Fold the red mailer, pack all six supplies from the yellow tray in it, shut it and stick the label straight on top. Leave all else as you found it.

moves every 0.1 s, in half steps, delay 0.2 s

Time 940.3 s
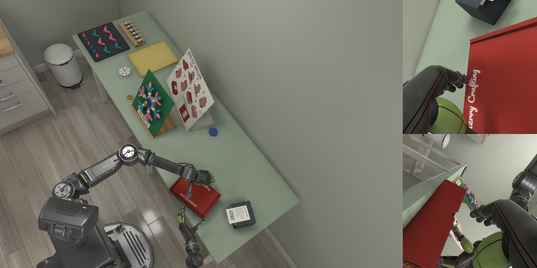C562 R524873329545517588411496546096t515488623i521606624m504606626r487607622l472604602e508840207 L535879374489597519401488502096t517511623i521395624m504394625r487394622l472398603e442823387

Lt498496501
hold
R497500502
Lt498496501
R498498501 Lt497496501
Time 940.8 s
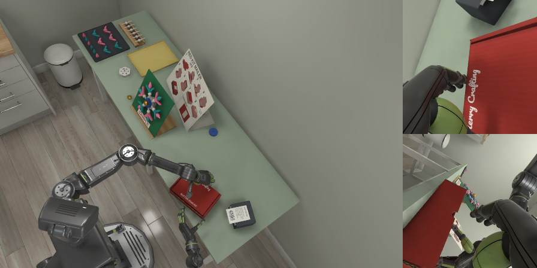C562 R524873329545517588411496546096t515488623i521606624m504606626r487607622l472604602e508840207 L535880374489597519401488501096t517511623i521395624m504394625r487394622l472396603e442823387

hold
R500496500499502498500t500501500i500499500r501499500l500499500 L495504503i501500500
R507494503499504496500t500506502i500497501m500499500 L495504506
R515492504497508490500t500504501i500496501m500495499r500496500l500498501 L493504510
R525488504494514485500t500510503i500494502m500498500 L492506516t496497500
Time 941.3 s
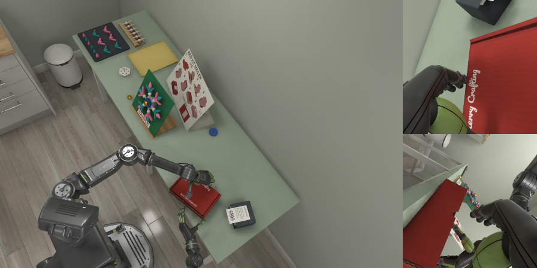C562 R524873329546517587412497547096t515489623i521604625m504606626r487606622l472603603e508840207 L534879374489598519401488501096t516511623i521394624m504394625r487394622l472396602e442823388

R532484504493518480500t500517502i500491502m500497500r500494500l500496503 L491506521
R535484505492518479500t500502500i500498500 L491504521
R533488506491518477500t500508501i500496501m500495500r500495500l500496502 L491504521
R533490506488518476500t499496499i500500499r500496500l500499501 L492504520
